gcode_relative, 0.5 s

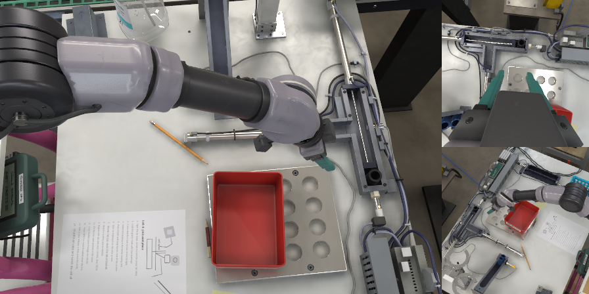R 1000 -31 177, 45 0 -89, 0 -100 0, 50. Camera 757 -337 1037, 4 36 -93, 100 -9 0

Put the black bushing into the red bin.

G91 G1 X82.6 Y-21.1 Z-57.8 A-0.4 B-1.8 C-0.1 S50.0
